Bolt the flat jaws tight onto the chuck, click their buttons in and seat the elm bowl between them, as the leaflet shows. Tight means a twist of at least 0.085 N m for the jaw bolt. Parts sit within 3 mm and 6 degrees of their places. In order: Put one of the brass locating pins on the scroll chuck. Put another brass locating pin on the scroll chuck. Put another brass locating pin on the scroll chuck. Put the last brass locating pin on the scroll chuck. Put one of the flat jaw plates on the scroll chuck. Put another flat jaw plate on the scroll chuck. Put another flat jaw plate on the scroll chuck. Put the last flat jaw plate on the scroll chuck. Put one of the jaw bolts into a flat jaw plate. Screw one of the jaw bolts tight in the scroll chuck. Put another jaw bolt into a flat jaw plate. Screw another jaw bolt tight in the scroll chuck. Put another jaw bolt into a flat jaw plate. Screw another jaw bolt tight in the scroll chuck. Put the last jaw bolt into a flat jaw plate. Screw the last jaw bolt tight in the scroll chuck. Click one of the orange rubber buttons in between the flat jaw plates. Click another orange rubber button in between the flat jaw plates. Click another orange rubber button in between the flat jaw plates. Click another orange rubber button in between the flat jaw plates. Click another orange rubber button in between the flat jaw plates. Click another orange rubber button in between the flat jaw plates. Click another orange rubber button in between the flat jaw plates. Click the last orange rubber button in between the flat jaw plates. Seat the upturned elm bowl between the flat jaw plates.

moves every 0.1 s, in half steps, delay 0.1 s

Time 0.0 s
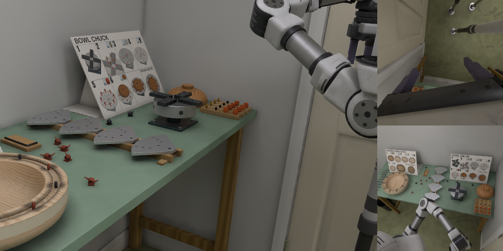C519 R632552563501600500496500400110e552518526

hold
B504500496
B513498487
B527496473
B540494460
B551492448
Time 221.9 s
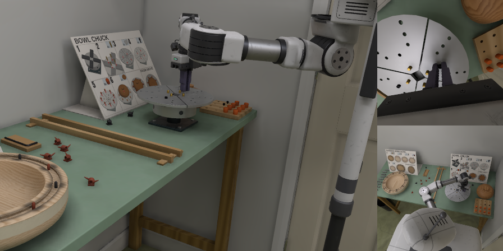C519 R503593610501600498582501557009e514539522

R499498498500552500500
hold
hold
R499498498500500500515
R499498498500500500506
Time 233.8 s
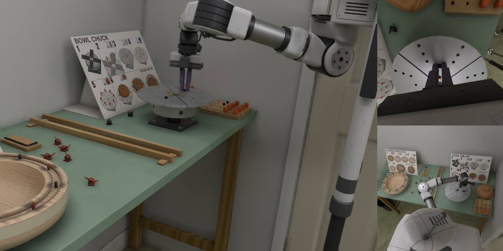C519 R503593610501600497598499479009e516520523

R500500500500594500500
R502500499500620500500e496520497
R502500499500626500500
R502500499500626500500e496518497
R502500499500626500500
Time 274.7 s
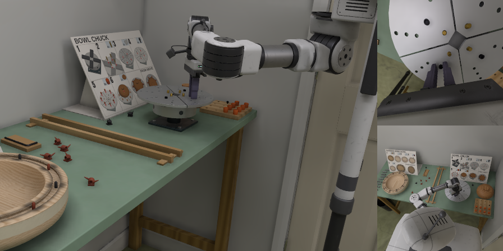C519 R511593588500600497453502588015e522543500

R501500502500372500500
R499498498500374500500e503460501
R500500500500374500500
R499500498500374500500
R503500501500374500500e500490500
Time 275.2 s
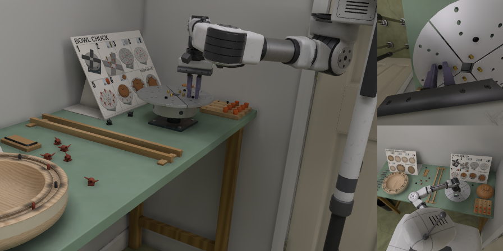C519 R511593588500600497400500496015e523535500

R500500500500374500500
R500500500500374500500e501480502
R500500500500372500500
R500500500500372500500e502484499
R500500500502374499500
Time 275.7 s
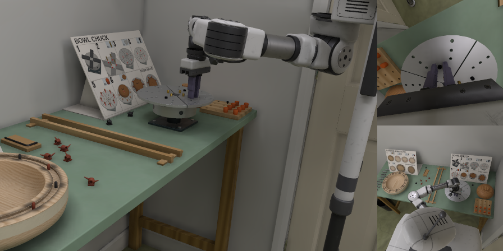C519 R511593588500600497460497408015e523531500

R500500500500374500500e502484499
R500500500500374500500
R500500500500374500500e502478504
R500500500500374500500
R500498500500374500500
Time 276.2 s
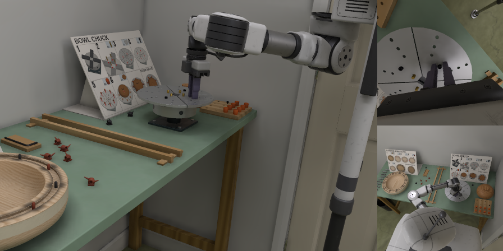C519 R511593588501600497565497424015e523527501

R500500500501374502500e503484501
R500500500501400502500
R500500500500446500500
hold
hold
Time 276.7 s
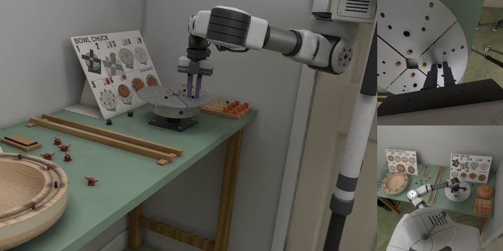C519 R511593588500600497598499482015e523525501

hold
R500500500500502500485
hold
hold
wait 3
R500500500500526500500
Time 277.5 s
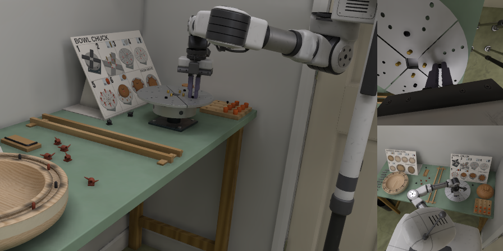C519 R511593588500600497598499481009e523525501

R500500500500574500500e500508496
R500500500500610500500
R502500499500624500500e499514498
R502500499500626500500
R502500499500626500500e499514498
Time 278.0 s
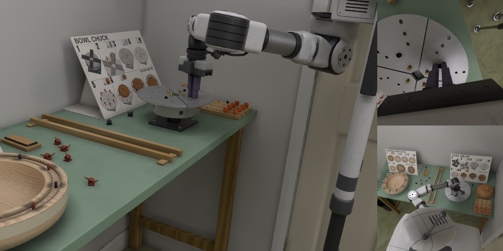C519 R511593588500600497557498418009e523528500

R502500499499626498500
R502500499499626498500
R502500499497628499500e497514499
R503500496498628501500
R503500496500626500500e501510497
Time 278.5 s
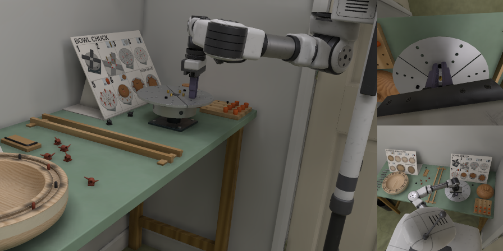C519 R510593588500600497451498413009e523532500

R503500496499626498500
R503500496497626499500e499508498
R501500497498626501500
R500500496498626501500e500504500
R500500496498626501500
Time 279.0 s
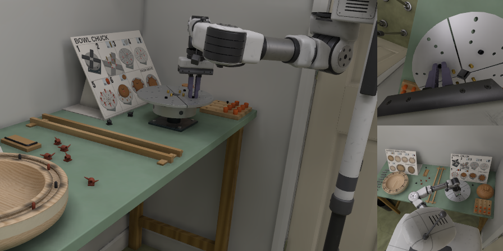C519 R511593589500600498400500505009e523536500

R500500496498626501500
R500500496498626501500e500506500
R500498496498626501500
R500498496498626501500
R498498496498628501500e500506500
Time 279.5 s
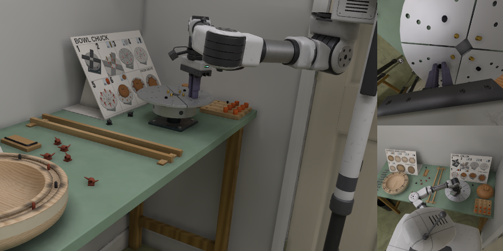C519 R511593588500600498461502592009e522538500

R498498496497628499500
R498498496498626501500e500500500
R498498496500626500500
R499498498500626500500
R499498498500626500500e500506500
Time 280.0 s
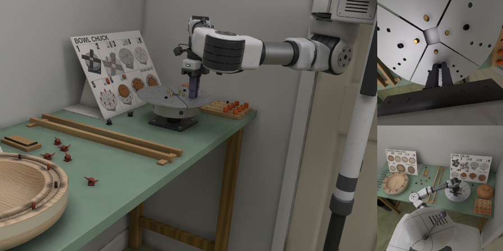C519 R511593588500600498566501575009e522540500

R499498498500600500500
R499498498500552500500
hold
hold
hold
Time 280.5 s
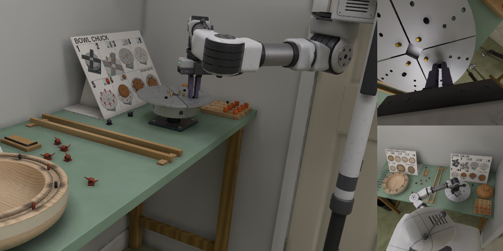C519 R511593588501600498596500528009e522541500

R499498498498500501515
R499498498498500501506
hold
hold
hold
hold
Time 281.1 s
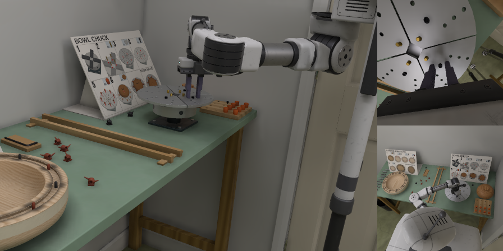C519 R511593588500600497596501528020e522540500

hold
hold
R500500500500474500500
R500500500500426500500e500496500
R500500500500388500500e500494500
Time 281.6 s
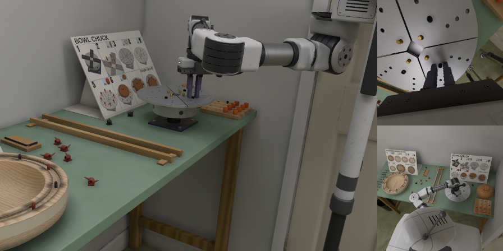C519 R511593588500600497587501548015e522540500

R500500500500376500500
R501500502500374500500
R500500500501374502500
R500500500501372502500
R500500500500372500500
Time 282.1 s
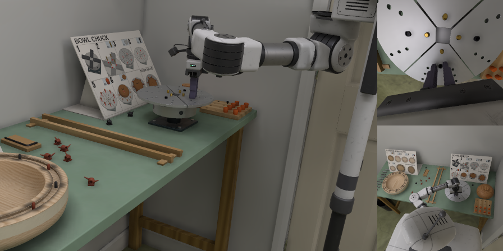C519 R511593588500600497495503600015e522541500

R500500500500374500500
R500500500500374500500e502458499
R502500499500374500500
R500498500500374500500e501470502
R500500500502374499500
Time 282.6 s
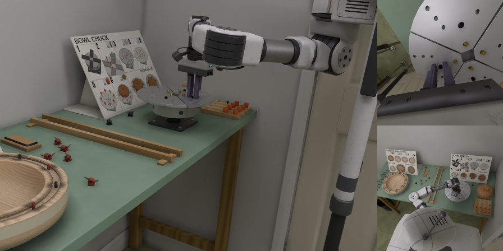C519 R511593588500600497408501540015e522536500

R500502500500374500500e501488497
R500500500500372500500
R500498500500374500500e501482502
R500500500500374500500
R500500500500374500500e502484499
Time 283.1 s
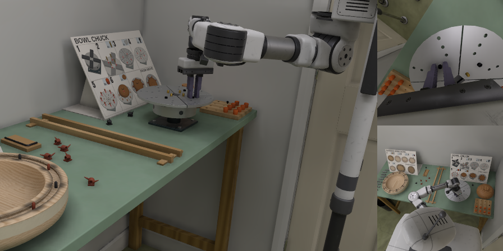C519 R511593588500600497424498435015e523533500

R501500502500372500500
R500500500500372500500e502484499
R500500500500374500500
R499500498500374500500e503480501
R500500500500374500500
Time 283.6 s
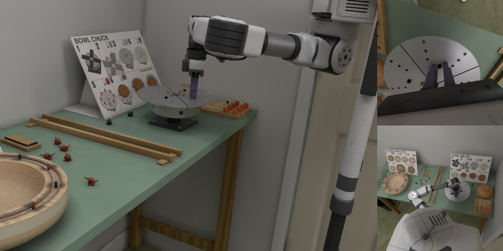C519 R511593588500600497526497403015e523529501

R500500500501374502500
R501500502501374502500e502486499
R500500500502374499500e504476500
R500500500502400499500
R500500500500448500500
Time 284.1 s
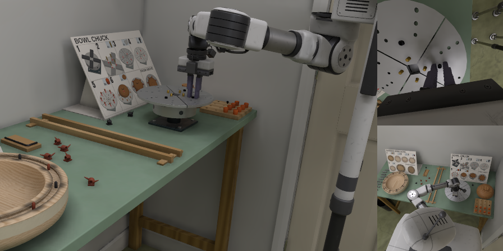C519 R511593588500600497597499475015e524525501

R500500500500484500500
hold
R500500500
R500498500500502500485
hold
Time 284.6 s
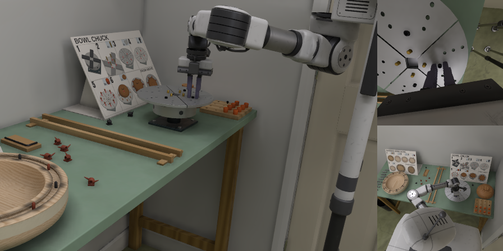C519 R511593588500600497598499482015e524524501

R500500500
hold
hold
hold
R500502500500526500500
R500502500500574500500
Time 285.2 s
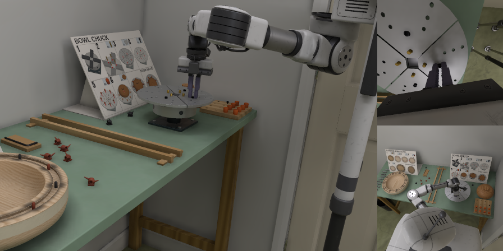C519 R511593588500600497598499480009e524525501

R500502500500610500500e497518499
R502502499500624500500
R502502499500628500500e499514498
R502502499499628498500
R502502499497626499500
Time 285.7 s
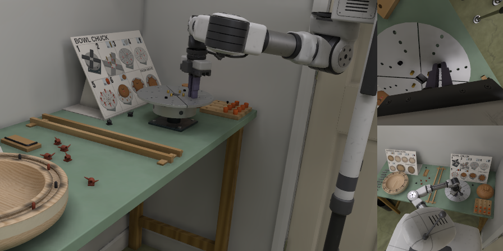C519 R510593588500600498537498407008e523529500

R502502499497626499500e496514502
R504502498500626500500
R503502496500626500500e501512497
R503500496497628499500
R503500496497628499500e498510501
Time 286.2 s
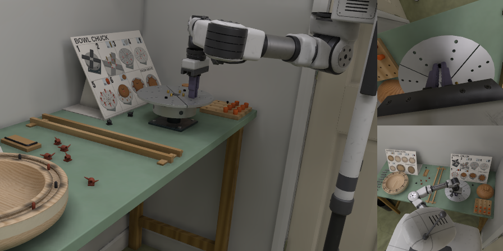C519 R511593588500600498433499425008e523533500

R503500496497626499500
R502500495498626501500e500510500
R500502496498626501500
R500502496497628499500e499510498
R501502497499628498500
